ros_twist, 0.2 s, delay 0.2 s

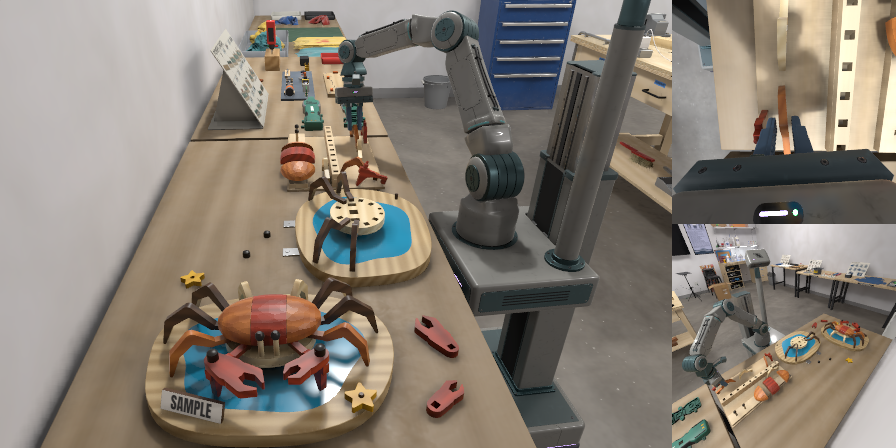R 325 -457 61, -1 23 -97, 100 2 -1, 20. Base. Camera 594 1050 593, -12 -86 -50, -99 14 0

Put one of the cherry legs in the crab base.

twist: {linear: {x: 0.000, y: 0.000, z: 0.000}, angular: {x: 0.00, y: 0.00, z: 0.00}}
gripper: {position: 0.020}
cmd_vel: {linear: {x: 0.000, y: 0.000}, angular: {z: 0.00}}
